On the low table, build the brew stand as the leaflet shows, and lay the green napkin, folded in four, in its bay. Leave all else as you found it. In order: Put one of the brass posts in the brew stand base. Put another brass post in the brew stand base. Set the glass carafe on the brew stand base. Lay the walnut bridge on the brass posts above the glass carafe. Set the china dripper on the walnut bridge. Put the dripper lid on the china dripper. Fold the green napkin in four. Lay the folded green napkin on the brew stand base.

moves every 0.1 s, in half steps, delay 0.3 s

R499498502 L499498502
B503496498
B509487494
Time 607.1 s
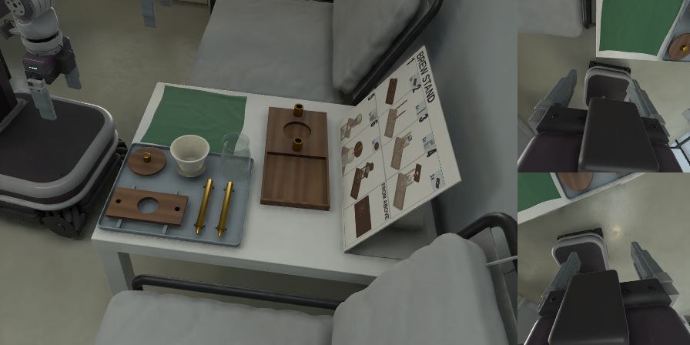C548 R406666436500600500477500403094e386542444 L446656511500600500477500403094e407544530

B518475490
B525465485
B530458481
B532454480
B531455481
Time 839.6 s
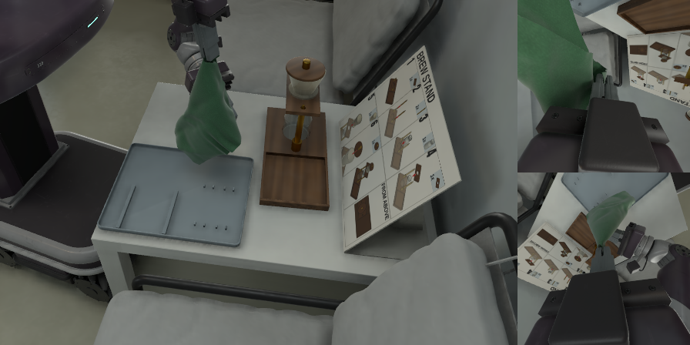C548 R484631435517598499422514561002e419534422 L495671433550534421585500553005e481584474

hold
hold
hold
hold
hold
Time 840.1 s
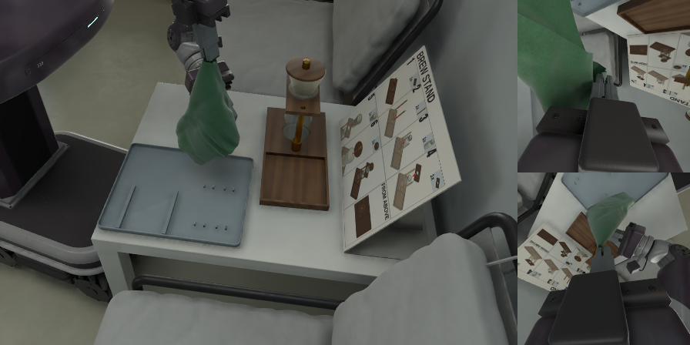C548 R484631435517598499422514561002e419534422 L495671433550534421585500553005e481584474

hold
hold
hold
hold
hold
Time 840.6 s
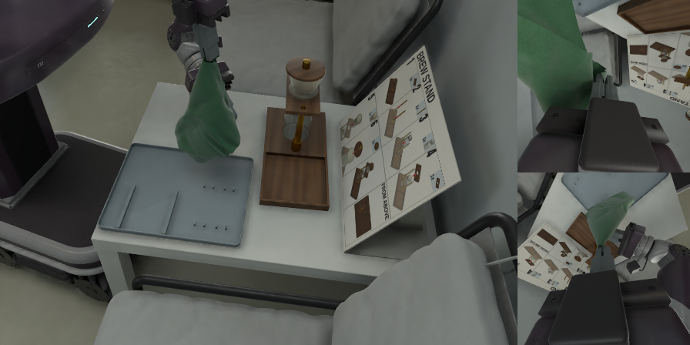C548 R484631435517598499422514561002e419534422 L495671433550534421585500553005e481584474

hold
hold
hold
hold
hold
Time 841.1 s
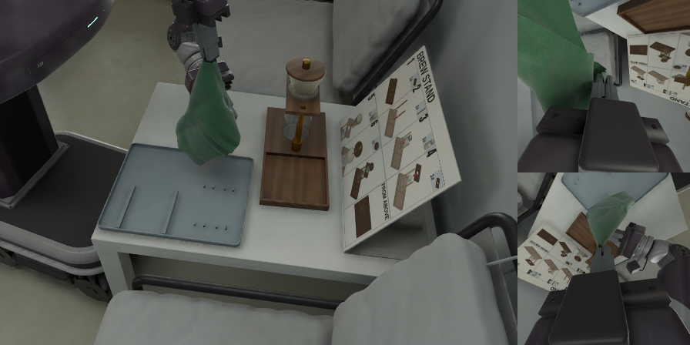C548 R484631435517598499422514561002e419534422 L495671433550534421585500553005e481584474

hold
hold
hold
hold
hold
hold
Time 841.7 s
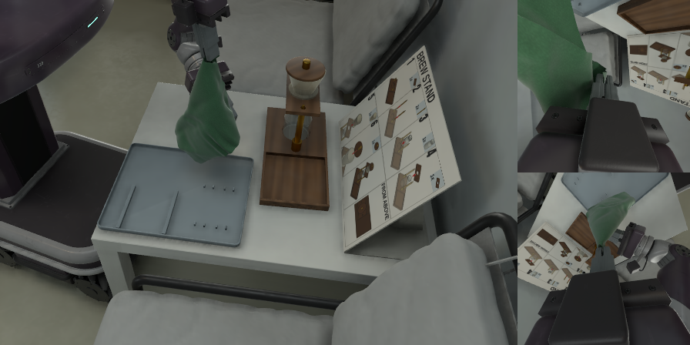C548 R484631435517598499422514561002e419534422 L495671433550534421585500553005e481584474

hold
hold
hold
R500500497498494499500
R499500494497488500500 L500498500501498498500
R499500489497482500500 L499496502502498497500
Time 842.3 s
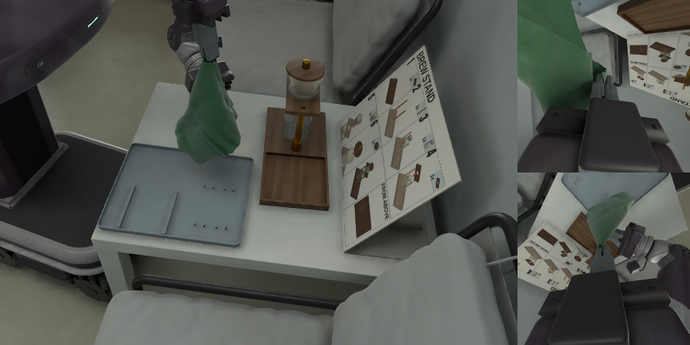C548 R484631435517598499422514561002e419534422 L495671433550534421585500553005e481584474

R498500486497476500500 L497494500504500495500
R499502484496470499500 L497494500505500494500
R499502484496466499500 L499494502505498494500
R499502482494466501500 L498494503505498494500
R499502482494466501500 L498492503505498496500
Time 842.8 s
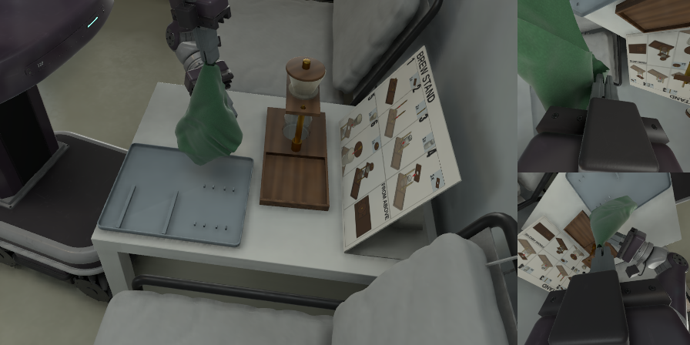C548 R484632432517598500413516546002e420534420 L495670434552535422584496554005e481583473

R501502483496466499500 L499492502505498496500
R501502483496466499500 L499492502505498494500
R499502482494466498500 L499492502505498494500
R499502482494466498500 L497494500506500495500
R499502484494466501500 L497494500506498495500
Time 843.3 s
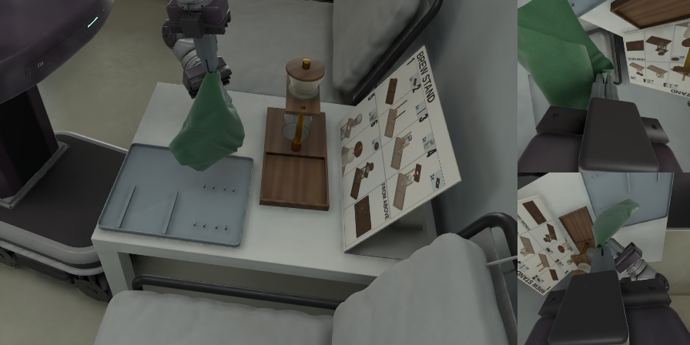C548 R485633427517598501403517514002e420534418 L495668434555536424583490555005e479581472

R499502484494466501500 L499492502506498495500
R500502480496466499500 L499492504508498493500
R500504480496466499500 L498492503508498493500
R501504483496466499500 L498492503509498494500
R502504484497466498500 L498494503511498496500
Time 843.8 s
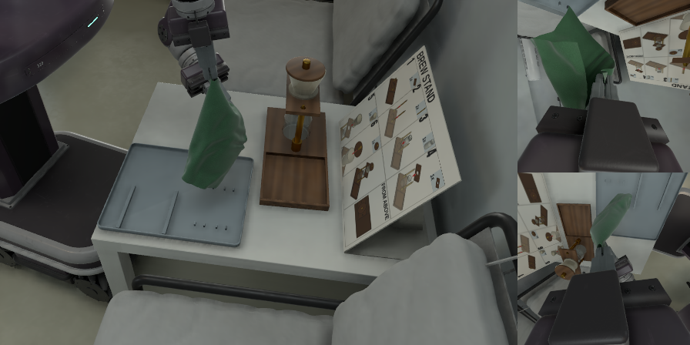C548 R485634422517598502403517481002e421534415 L495667435558538427581482555005e478579470

R503506482497466498500 L500494503514498495500
R503506482497466498500 L500492503515498497500
R503506482497466498500 L500492503515498497500
R502506481497466498500 L499494504515498497500
R503508480497466498500 L500492503515498497500
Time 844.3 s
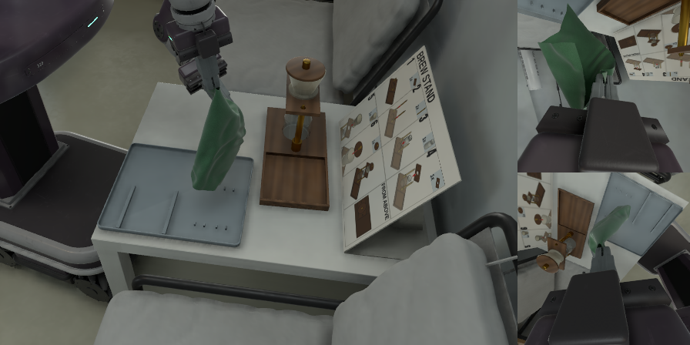C548 R486636417518598505415517449002e422536413 L494665436561542433579472554005e475574467

R503508480495464496500 L500492503515498497500
R503508482495466496500 L502494504517498498500
R505508484497466498500 L499494504517498498500
R505508484497466498500 L499492504517498498500
R503508482496466495500 L502492504517498498500
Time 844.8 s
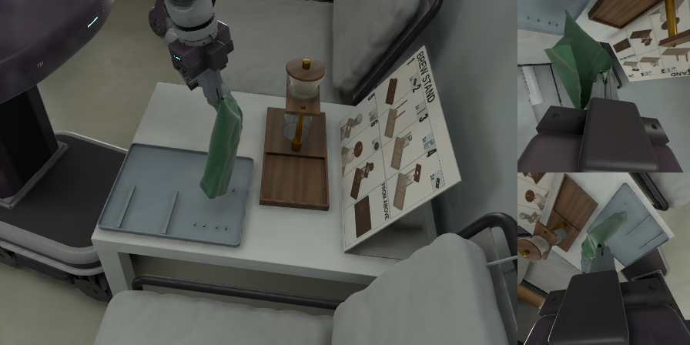C548 R487638412518598508438517424002e424537409 L495664437563550441578462550005e470567464

R502508484496466495500 L502492504516500499500
R502508484496466495500 L500492503514500501500
R504508485496466495500 L500492503516500502500
R504506485495466496500e505504494 L500492503515500504500e475472506
R503506487495466496500e513504490 L500492503514502505500
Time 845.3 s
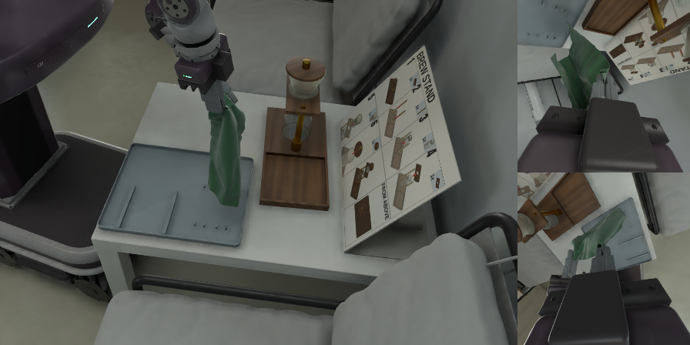C548 R489641407518598511467516407002e426539406 L495662438564558449577454544005e465560462

R503506490496466495500 L499492504515502507500
R503506490496466495500 L500492503515504507500
R502506491495466494500 L502490501512504507500
R503504492495466494500 L502490504513504510500
R503504492495466494500 L502490504513504510500
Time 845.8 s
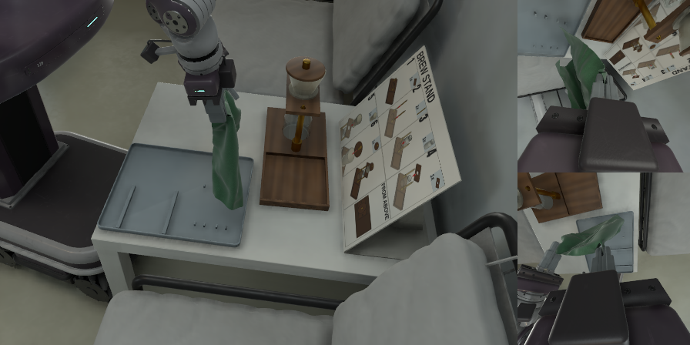C548 R490644403518597513500514401002e429541403 L496661438561567457579451536005e460552463

R503506492495466494500 L500490503513504510500
R503504492495466494500 L502490501513504510500
R502504494495468494500 L502492504513504510500
R502506494495468494500 L502490504511504511500
R502506494495468494500 L500490503511504511500
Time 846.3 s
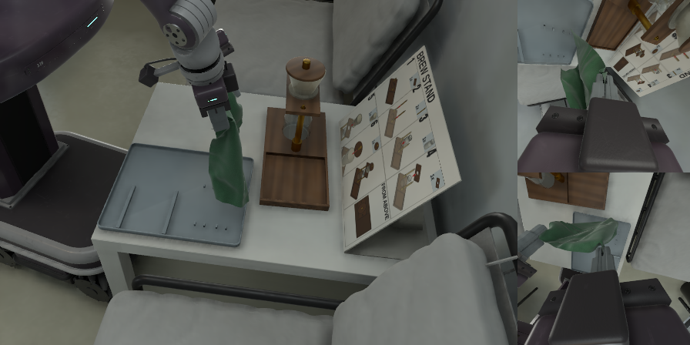C548 R491646401519597515533508406002e430543401 L497658439553577464585455527005e456545467

R502504494495470494500 L500490503513504510500
R502502494495470494500 L500492500511504509500
R502502494495470494500 L500492500510504510500
R502502497495474494500 L502490501510506510500
R502502497496476495500 L503490502510506510500
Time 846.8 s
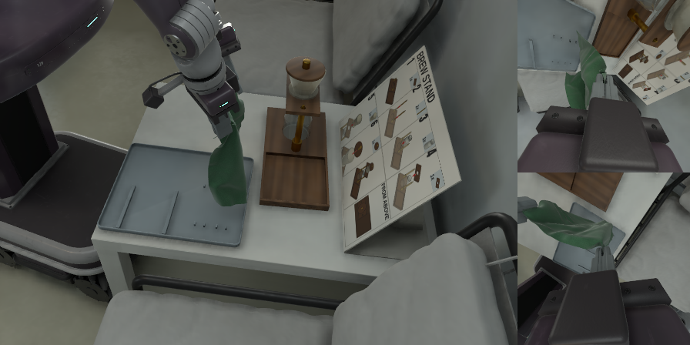C548 R492647399520597517560501420002e431545400 L497656440543585471590461519005e453541469

R502502497496476495500 L500490503510504510500
R502502497496478495500 L500490500508504509500
R501504498496480495500 L500492500508504509500
R501504498496480495500 L499492502508504509500
R502502497495480494500 L500492503508504509500
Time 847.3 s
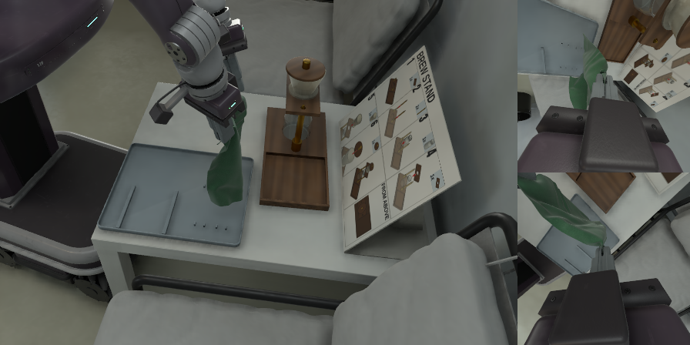C548 R493649398521596518578495438002e432546399 L498654440533592478594468511005e452539471

R502500497495480494500 L502492501508504509500
R501500498496480495500 L502492501510504507500
R501502498495482496500 L502492501510504507500
R501502498495484496500 L500492500510504507500
R501502498498484496500 L499494502511504506500
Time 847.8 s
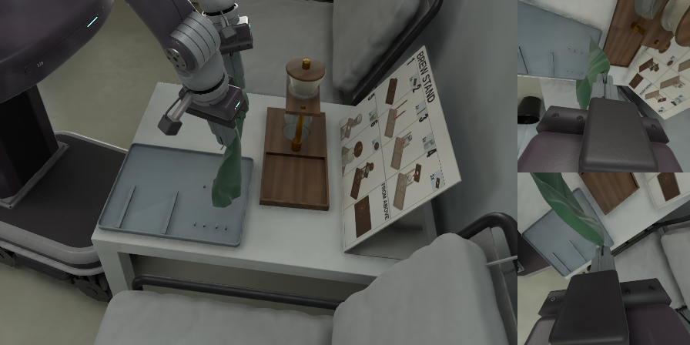C548 R494650397522596519589488455002e432547398 L498652440524596484597476505005e452539471

R501502498498486496500 L500494500510502503500
R501500498496488495500 L498494499509502502500
R501500498496488495500 L497494500510504503500
R501500498497488498500 L499494502512502501500
R501500498497490498500 L500494500512502501500
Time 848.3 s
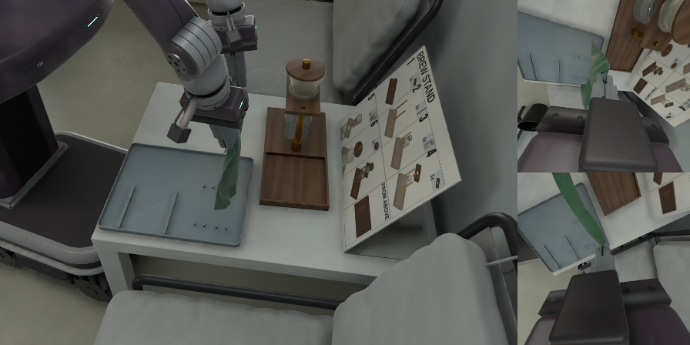C548 R495651396523595519594484469002e433548398 L499651440519598493598481500005e452540469

R500500500498490496500 L500494500512502501500
R500500500498490496500 L500492500510502500500
R501502498498492496500 L500494500510502500500
R501502498497492498500 L500494500510502500500
R501500498497492498500 L500496500510502500500
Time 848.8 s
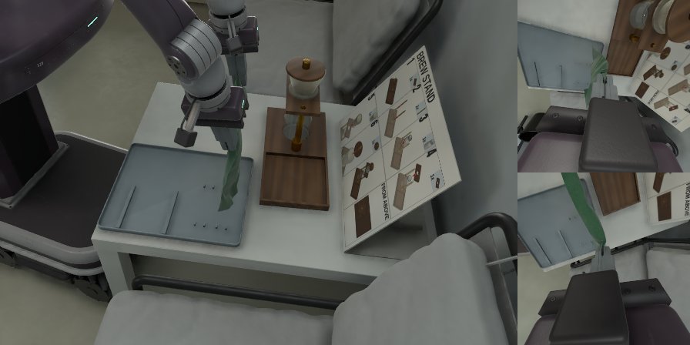C548 R496651396524595519596480479002e433548397 L499650440517598502598483496005e452541467

R500498500498494496500 L500496500507502500500
R498498499498494496500 L500496500504502501500
R498498499498496499500 L500496500504500501500
R500500500500498500500 L500498500504500501500
R500500500500498500500
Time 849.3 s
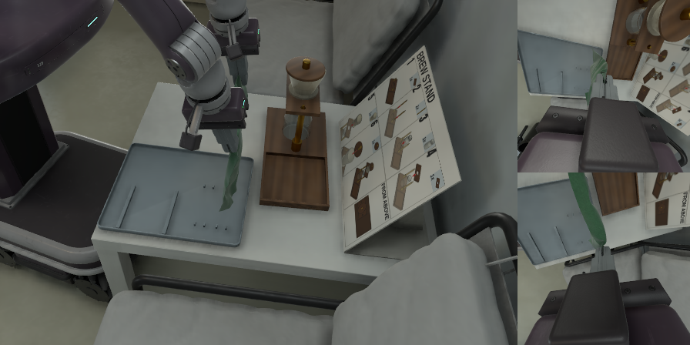C548 R496652395526595519596477487002e433549397 L499649440517598511598484492005e452542464

L497498500
hold
hold
hold
hold
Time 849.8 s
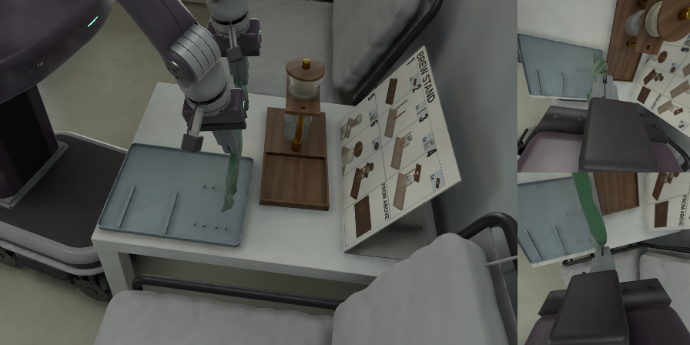C548 R496652395525595519597476489002e433549397 L499648440516598513598485492005e452543464

R499498502 L499498502
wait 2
R499498502 L499500502
hold
L499498502
R499498502
L499498502
hold
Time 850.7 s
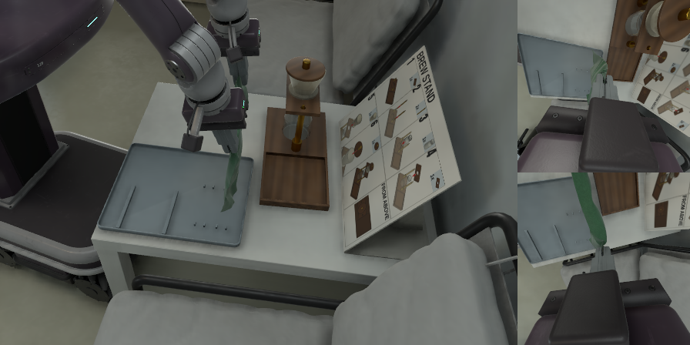C548 R496652395525595519597476489002e433549397 L499648440516598513598485492005e452543464

hold
R502498501498500499500 L502498501
R507498500 L507500500
R512498501497500498500 L512502501
R517500501 L517502501
R518500499494500498500 L520500500500500497500
R517500498 L520502500
R516500499495500496500 L517502501501500498500
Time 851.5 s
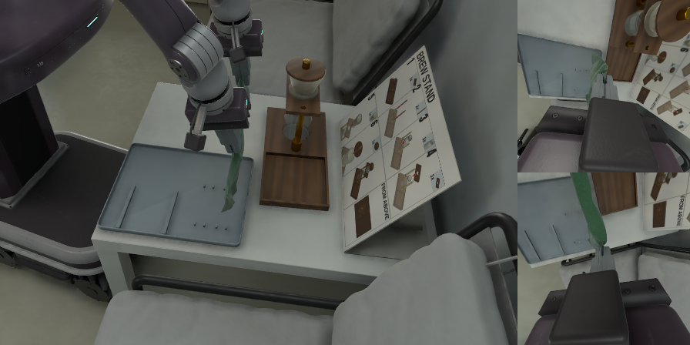C548 R499652395526595517596475490002e434550397 L501649440516598513598485492005e454544464

R518500499495500496500 L517502501
R518500499495500496500 L518502499
R518502499495502496500 L518502499
R518502499495502496500 L519502502501500498500
R518500499496500499500 L519502502
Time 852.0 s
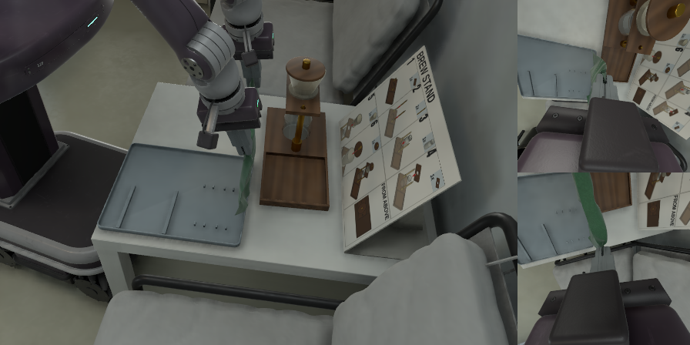C548 R504653395528595513596473491002e437552398 L507650440517598513598484492005e457547463

R517502498496500499500 L517502501
R518502499495500496500 L517502501
R518502499495500496500 L517502501
R517502501497500498500 L517502501500500497500
R516504499497500498500 L514506501
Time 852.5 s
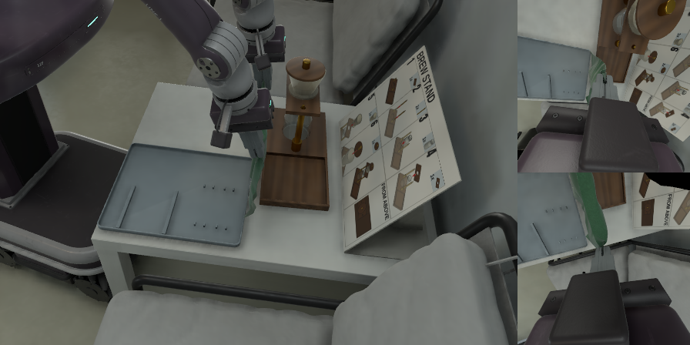C548 R509654394530595509595471491002e440555399 L512651440517597514598484492005e460550463

R514506498 L516508499
R516506499500500497500 L516508499
R514508501 L516506499
R513506500500500497500 L513506500
R511506499 L510506500
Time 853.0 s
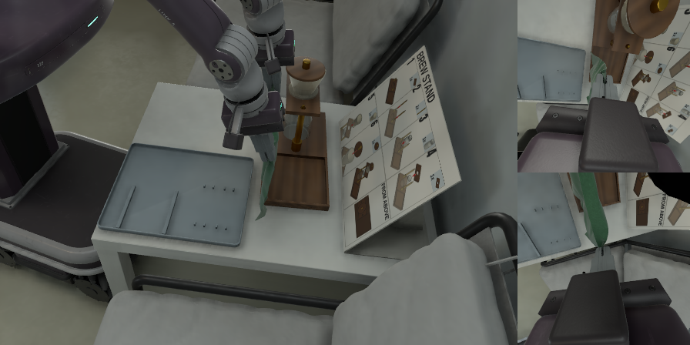C548 R514656394532595507595469492002e442559400 L517653440518597514598483492005e463554462

R510504500 L507506500
R507502500 L506502502
R502502501 L503500502
hold
hold
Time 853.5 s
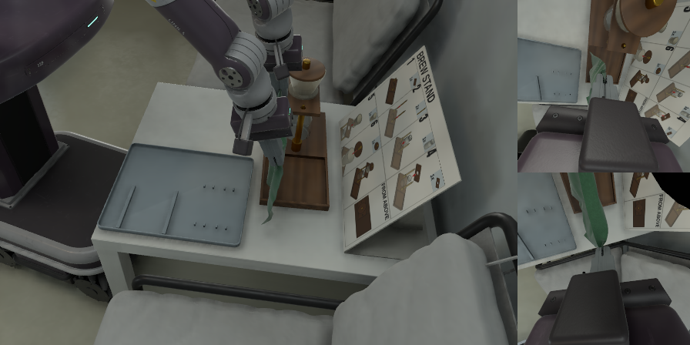C548 R518658393533594507594468492002e444562399 L521655439518597514598483492005e465557462

hold
hold
hold
hold
hold
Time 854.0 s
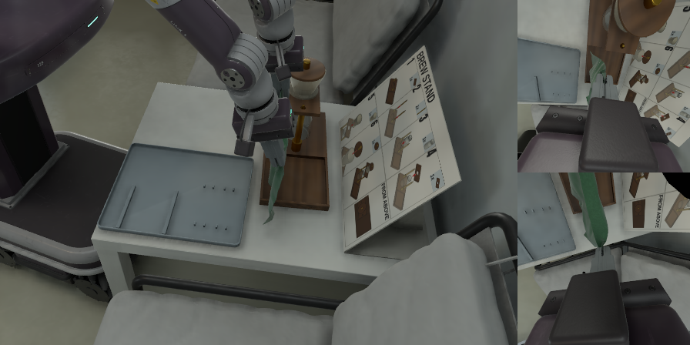C548 R518658394533594507594468492002e444562400 L521655440519597514598483492005e465557462

hold
hold
hold
hold
hold
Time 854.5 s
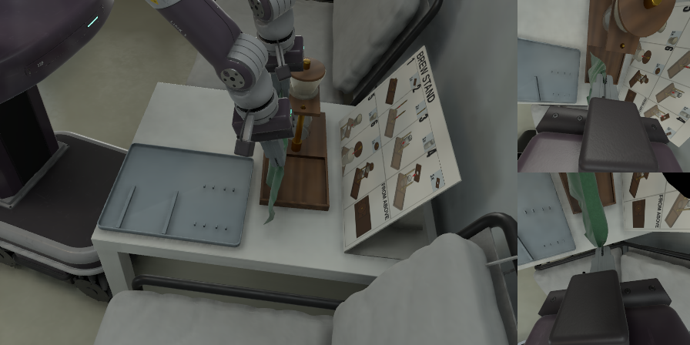C548 R518658394533594507594468492002e444562400 L521655440518597514598483492005e465557462

hold
hold
hold
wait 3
R500502500 L500504500
R500508500 L501510498502500501500
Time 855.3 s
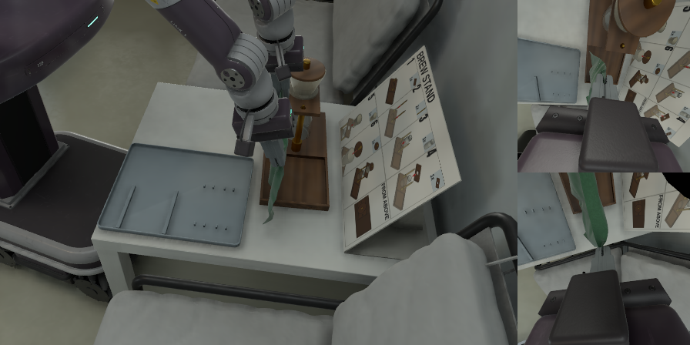C548 R518658394533594507594468492002e444562400 L521655440518597514598483492005e465557462

R501514498 L501514498
R501520498 L502518501
R504524498 L504522501501500498500
R508524499500502497500 L509524502
R513522500499502494500 L516524499500500497500
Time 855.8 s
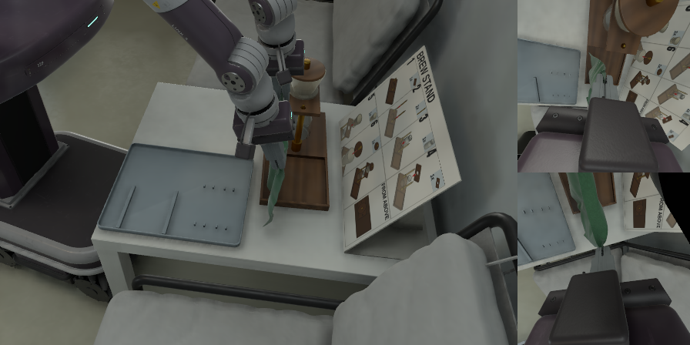C548 R519661393533594507594468492002e446565399 L522658439518597515598483491005e466560461

R517520501499500494500 L518522499501500496500
R520522500501500496500 L520520500501502496500
R523520500501500496500 L520520500501502496500
R521518499499500494500 L521522499501500496500
R521518499500500493500 L521522499501500496500
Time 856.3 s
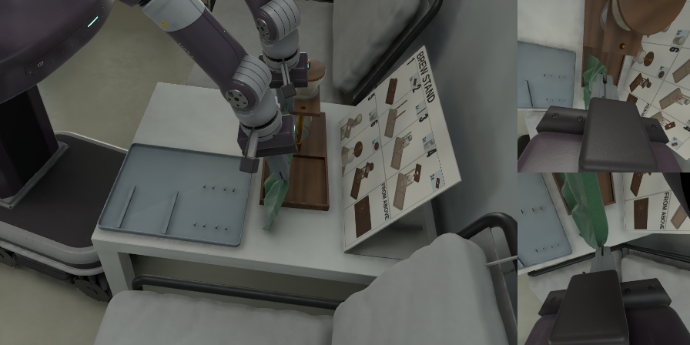C548 R523668393535593506593465491002e449572399 L526665439520597516598482491005e469566460

R521518499500500493500 L521520499501502496500
R521518499499502494500 L520520497501502496500
R521518499499500494500 L520520497501500496500
R520520497502500494500 L520518500501500496500
R518518499 L519516502501502496500
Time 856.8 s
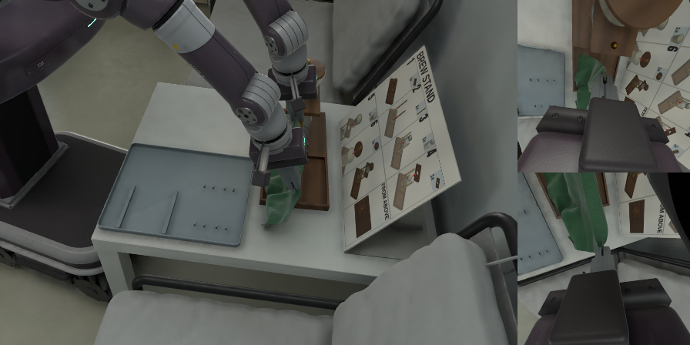C548 R529674392539592507592461491002e452580398 L532672439523596517597479490005e472575459

R516516499499500494500 L516514499501502496500
R513512500 L513512500502500497500
R509510502500502497500 L510510500
R507506500 L508506499500500497500
R504504501500500497500 L504504501
